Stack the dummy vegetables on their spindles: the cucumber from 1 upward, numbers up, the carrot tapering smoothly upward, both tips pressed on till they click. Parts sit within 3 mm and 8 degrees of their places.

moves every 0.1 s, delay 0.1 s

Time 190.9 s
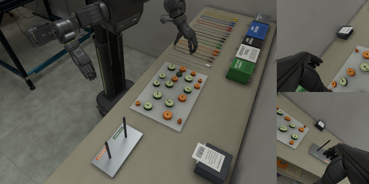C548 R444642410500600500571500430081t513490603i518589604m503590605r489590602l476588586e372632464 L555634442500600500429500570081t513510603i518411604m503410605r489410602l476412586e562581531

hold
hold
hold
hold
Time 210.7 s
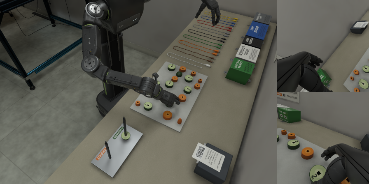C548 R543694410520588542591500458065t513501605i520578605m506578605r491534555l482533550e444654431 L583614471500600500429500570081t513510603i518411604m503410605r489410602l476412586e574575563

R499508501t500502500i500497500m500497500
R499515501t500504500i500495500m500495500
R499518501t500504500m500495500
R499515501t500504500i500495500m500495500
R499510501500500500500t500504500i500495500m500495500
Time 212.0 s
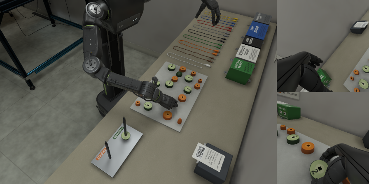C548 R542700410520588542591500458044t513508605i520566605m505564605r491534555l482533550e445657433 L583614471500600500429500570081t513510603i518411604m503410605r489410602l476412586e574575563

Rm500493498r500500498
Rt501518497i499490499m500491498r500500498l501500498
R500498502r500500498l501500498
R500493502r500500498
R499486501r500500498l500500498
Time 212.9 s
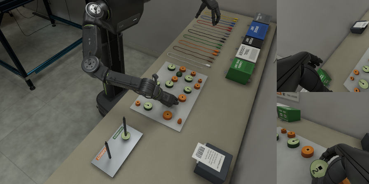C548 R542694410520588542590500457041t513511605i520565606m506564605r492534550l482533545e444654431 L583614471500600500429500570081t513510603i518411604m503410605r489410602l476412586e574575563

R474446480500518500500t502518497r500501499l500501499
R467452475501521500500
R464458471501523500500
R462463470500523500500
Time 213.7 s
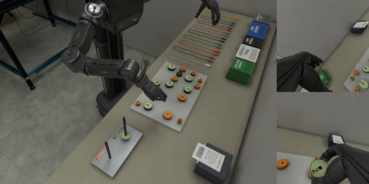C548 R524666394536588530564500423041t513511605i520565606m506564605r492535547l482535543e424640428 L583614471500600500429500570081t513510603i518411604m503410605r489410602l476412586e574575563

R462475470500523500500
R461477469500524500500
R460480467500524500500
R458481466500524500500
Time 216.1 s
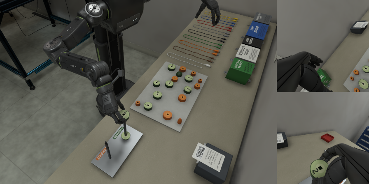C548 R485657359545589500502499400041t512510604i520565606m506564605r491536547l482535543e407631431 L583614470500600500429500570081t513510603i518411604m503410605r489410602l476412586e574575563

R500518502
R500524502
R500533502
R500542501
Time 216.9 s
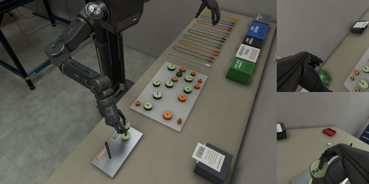C548 R485677359545589500502499400041t512510604i520564606m506564605r491536547l482535543e407636432 L583614471500600500429500570081t513510603i518411604m503410605r489410602l476412586e574575563

R499539502
R500528502
R500519502
hold
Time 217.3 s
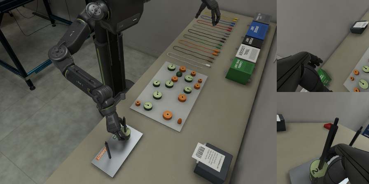C548 R485691359545589500502499400041t513510605i520564606m506564605r491536547l482535543e409641433 L583614470500600500429500570081t513510603i518411604m503410605r489410602l476412586e574575563

hold
R500501501
hold
hold
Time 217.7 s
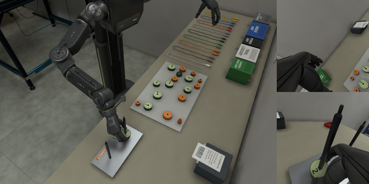C548 R485694359545589500502499400041t513510605i520565606m506564605r491536547l482535543e409642433 L583614471500600500429500570081t513510603i518411604m503410605r489410602l476412586e574575563

hold
R500499502t501514498i499493499m500494498
Rt500505500i500498500m500498500
Rt500499500i500501500m500501500
Rt500499500i500501500m500501500
Rt500498500i500502500m500502500
Rt500498500i500502500m500502500
Rt500495500i500507500m500507500r500499501l500499501
Rt500491500i500511500m500512500r500500503
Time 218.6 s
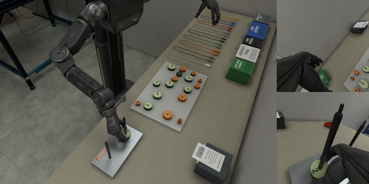C548 R485694359545589500502499400047t513507605i520567606m506566605r491536547l482535543e409642433 L583614470500600500429500570081t513510603i518411604m503410605r489410602l476412586e574575563

Rt500493500i500510500m500511500r500499505l501498504
Rr500499503l501499503
R500497501r501498504l501499505
R500490501
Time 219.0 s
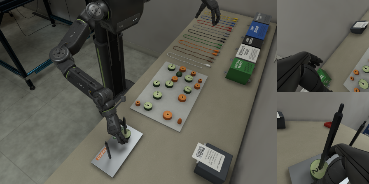C548 R485694359545589500502499400066t513500605i520579606m506578605r491535551l482533546e409642433 L583614471500600500429500570081t513510603i518411604m503410605r489410602l476412586e574575563

R499480501l500500503e498490498
R499466501r500500502
R499453501l500500501
R500441502
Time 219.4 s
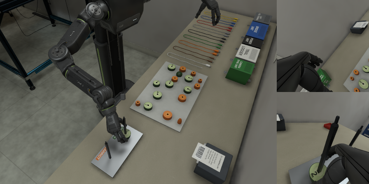C548 R485689359545589500502499400067t513499605i520579606m506579605r492533554l482533550e408640433 L583614470500600500429500570081t513510603i518411604m503410605r489410602l476412586e574575563

R500433502
R500429502
R502428503
R510437512500497500500
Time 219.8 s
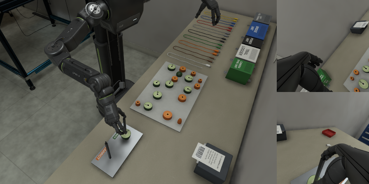C548 R485670359545589499502499400067t513499605i520579606m506579605r492534555l482533550e407634432 L583614471500600500429500570081t513510603i518411604m503410605r489410602l476412586e574575563

R521450524500494500500
R532468537500490500500
R541483546500487500500
R546493551500484500500e513502495
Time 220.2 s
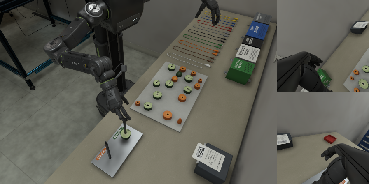C548 R490653365545589502507499400067t513499605i520579606m506579605r492534555l482533550e408631431 L583614471500600500429500570081t513510603i518411604m503410605r489410602l476412586e574575563

R549498553500482500500
R549501554501480500500
R549503555501479500500
R549506554501478500500
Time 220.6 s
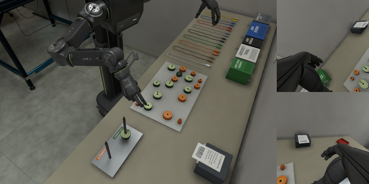C548 R506652381544589510525498403067t513499605i520579606m506579605r492534555l482533550e413632429 L583614471500600500429500570081t513510603i518411604m503410605r489410602l476412586e574575563

R549508554501477499500
R549511554501476499500
R549513553501476499500
R548515552500476500500e536513497
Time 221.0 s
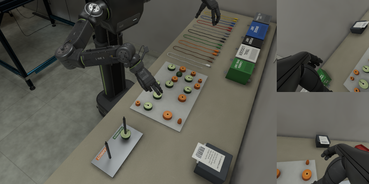C548 R522654398540589521548499412067t513499605i520579606m506579605r492534555l482533550e422636427 L583614471500600500429500570081t513510603i518411604m503410605r489410602l476412586e574575563

R548517552500475500500e539513498
R548519552501475500500e541513500
R547521551501475499500
R547522551501476499500
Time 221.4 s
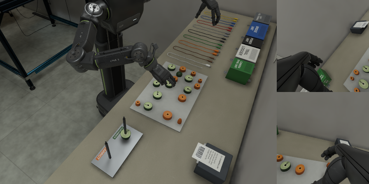C548 R537660414532589531570500428067t513499605i520579606m506579605r492534555l482533550e433640426 L583614471500600500429500570081t513510603i518411604m503410605r489410602l476412586e574575563

R547524551500476499500
R547525551500477500500
R547525551500478500500
R547525551500479499500
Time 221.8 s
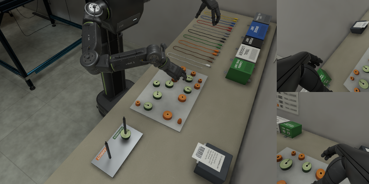C548 R552667430523589540586500450067t513499605i520579606m506579605r492534555l482533550e448645428 L583614471500600500429500570081t513510603i518411604m503410605r489410602l476412586e574575563

R546525551500480499500
R545527550500481499500
R543530548500482500500e551509526
R536537540500485500500e543511526
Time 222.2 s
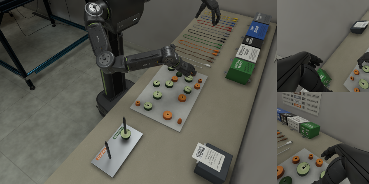C548 R567676446513589544596500471067t513499605i520579606m506579605r492534555l482533550e465650434 L583614471500600500429500570081t513510603i518411604m503410605r489410602l476412586e574575563

R526542529500487500500e534513525
R515540518500492499500e521514520
R507534509
R502522503
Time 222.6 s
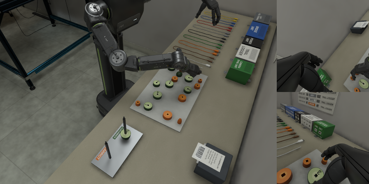C548 R577688457506588547599501487067t513499605i520579606m506579605r492534555l482533550e476653442 L583614471500600500429500570081t513510603i518411604m503410605r489410602l476412586e574575563

hold
hold
R499501500500500500500
hold
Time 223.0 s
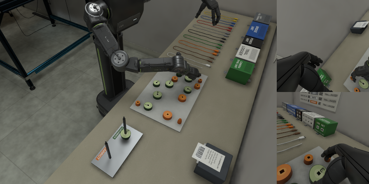C548 R578694458506588547599500488067t513499605i520579606m506579605r492534555l482533550e477655444 L583614471500600500429500570081t513510603i518411604m503410605r489410602l476412586e574575563

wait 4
R498499500
hold
R498499500
hold
hold
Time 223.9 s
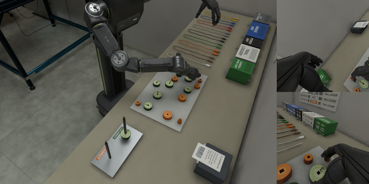C548 R578694457506588547599500488067t513499605i520579606m506579605r492534555l482533550e477656444 L583614471500600500429500570081t513510603i518411604m503410605r489410602l476412586e574575563

R498508501t500504500i500497500m500495500
R498515501
R498518501i500497500m500495500
R499516501t499503500i500497500m500495500
R499510501t499504500m500495500
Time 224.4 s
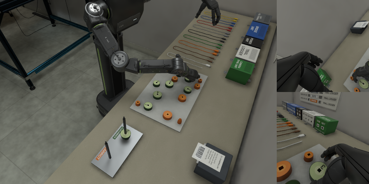C548 R577697457506588547599500488060t513503605i520576606m506574605r492534555l482533550e477657445 L583614471500600500429500570081t513510603i518411604m503410605r489410602l476412586e574575563

Ri500497500m500495500
Rt500503500i500497500m500495500
Rt500503500m500495500
Rt500503500i500497500m500495500
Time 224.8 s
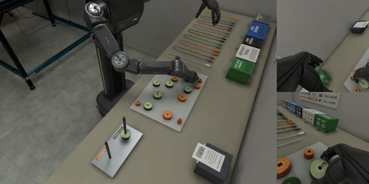C548 R577700457506588547599500488051t512506605i520573606m506568605r492534555l482533550e477658445 L583614471500600500429500570081t513510603i518411604m503410605r489410602l476412586e574575563

Rt500499500i500496500m499500500
hold
Ri500496500
Rt500499500i500495500
Ri500495500m501500500
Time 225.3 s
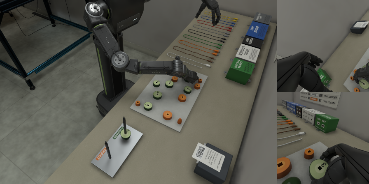C548 R577700458506588547599500488049t512506605i520568606m505567605r492534555l482533550e477658445 L583614471500600500429500570081t513510603i518411604m503410605r489410602l476412586e574575563

Ri500499500m501499500
R499498500t500506500i500498499m500497499
R499494500t501512500i499496499m500494499r500500498l500500498
R499486500t501515499i499494499m500494499l501500498
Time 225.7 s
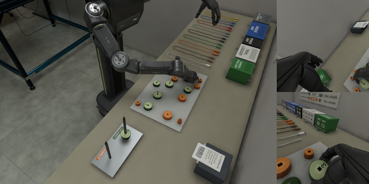C548 R577700458506588547599500488048t512505605i520565606m505566605r492534555l482533550e477658445 L583614471500600500429500570081t513510603i518411604m503410605r489410602l476412586e574575563

R498474500r500500497
R496462498500502500500t501514499i500492499m500493499l501500498
R488453490500506500500m500493498r500500498
R479449480500511499500r500500498l500500498
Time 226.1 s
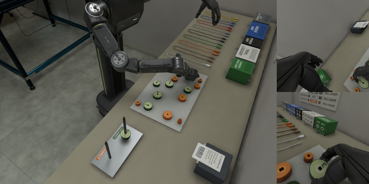C548 R577694457506588547599500487045t513508605i520565605m505565605r492534553l483533548e477656443 L583614471500600500429500570081t513510603i518411604m503410605r489410602l476412586e574575563

R468453469500515499500i499492499r500500498l500500498
R460460461500518499500e454485472
R454467455500520499500r500500498l500500498e449486474
R452470453500521498500e447487478
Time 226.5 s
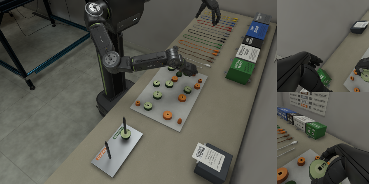C548 R569679449513588545596499473045t513507605i520565605m506565605r492533550l483533545e466651436 L583614471500600500429500570081t513510603i518411604m503410605r489410602l476412586e574575563

R452473452500522498500e446487482
R452474452500523498500r499501499l500501499e448487486
R453474453500523498500
R453475454500524497500
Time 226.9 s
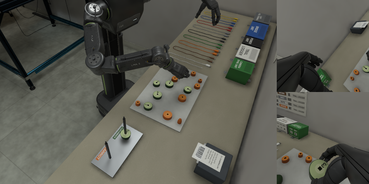C548 R555670433526588540587497451045t513507605i520565605m506565605r492534549l482533544e449647429 L583614471500600500429500570081t513510603i518411604m503410605r489410602l476412586e574575563

R454475455500524497500
R455477456501524498500r500501499l500501499
R456479456501524498500
R456480457501524498500
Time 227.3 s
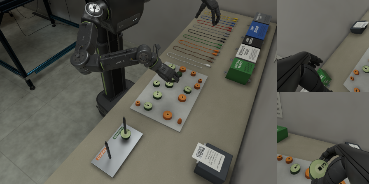C548 R541662419538587531571495430045t513507605i520565605m506565605r491534548l482534543e434643427 L583614471500600500429500570081t513510603i518411604m503410605r489410602l476412586e574575563

R456482457501524498500
R455484456501524498500
R455486456501524499500
R455488455501524499500
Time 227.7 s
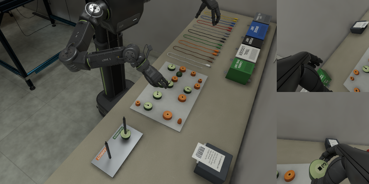C548 R527656404547586521550494413045t513507605i520565605m506565605r492535547l482535543e422639428 L583614471500600500429500570081t513510603i518411604m503410605r489410602l476412586e574575563

R455490454502524500500e477485504
R454492454502524501500
R454493454502524503500
R454495454502524504500
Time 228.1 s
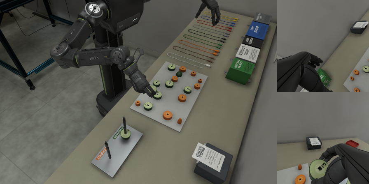C548 R513653389552585510525496403045t513507605i520565605m506565605r492535547l482535543e413635430 L583614471500600500429500570081t513510603i518411604m503410605r489410602l476412586e574575563

R454497453502524504500
R453498452502523504500
R455499454501520504500
R460501459501516503500
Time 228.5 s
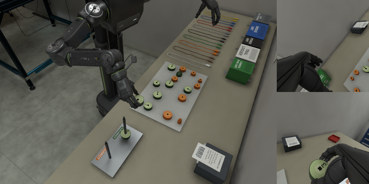C548 R498652373550587499499499400045t513507605i520565605m506565605r492535547l482535543e410632431 L583614471500600500429500570081t513510603i518411604m503410605r489410602l476412586e574575563

R469504469500511502500
R478506479
R487505489
hold
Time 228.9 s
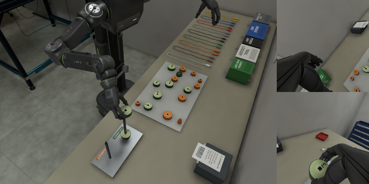C548 R486654361547588493485500401045t513507605i520565605m506565605r492535547l482535543e408632431 L583614470500600500429500570081t513510603i518411604m503410605r489410602l476412586e574575563

R498500499
hold
hold
hold
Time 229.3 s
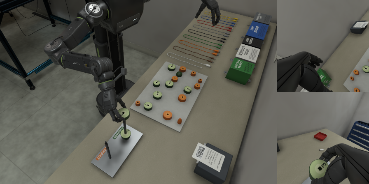C548 R485655360547588492484500401045t513507605i520565605m506565605r492535547l482535543e408632431 L583614471500600500429500570081t513510603i518411604m503410605r489410602l476412586e574575563

R500499502
hold
R500499503
R501499503
R501499503
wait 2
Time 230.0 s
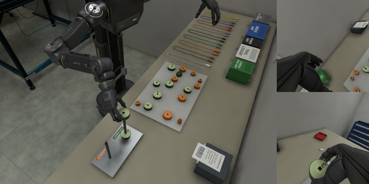C548 R485655360547588492484500401045t513507605i520565605m506565605r492535547l482535543e408632431 L583614471500600500429500570081t513510603i518411604m503410605r489410602l476412586e574575563

hold
R500500500501499502500
R500501499502499503500
R500505499502499503500
R500508500
R500511501
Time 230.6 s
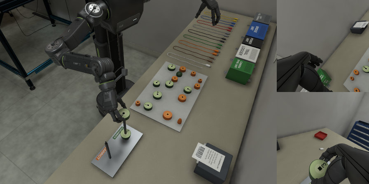C548 R485655359545589494485501401045t513507605i520565605m506565605r492535547l482535543e409632431 L583614471500600500429500570081t513510603i518411604m503410605r489410602l476412586e574575563

R500512501
R500516501
R499521501
R500530502
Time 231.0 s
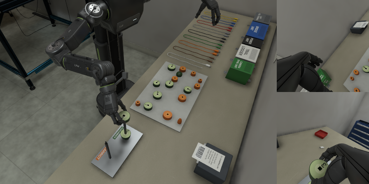C548 R485660359544590495485502401045t513508605i520565605m506565605r492535547l482535543e409633431 L583614471500600500429500570081t513510603i518411604m503410605r489410602l476412586e574575563

R500539502
R500548502e501512502
R500553502e502513502
R500550502
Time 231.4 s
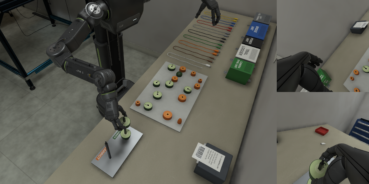C548 R485671359544590495485501401045t513507605i520565605m506565605r492535547l482535543e409636432 L583614470500600500429500570081t513510603i518411604m503410605r489410602l476412586e574575563

R500543502
R500532502
R500523502
R500513502
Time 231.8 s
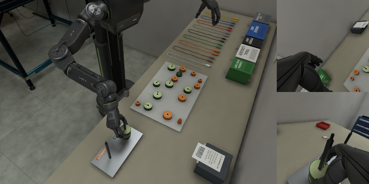C548 R485686359544590495485501401045t512507605i520565605m506565605r492535547l482535543e410640432 L583614470500600500429500570081t513510603i518411604m503410605r489410602l476412586e574576563

hold
hold
hold
hold
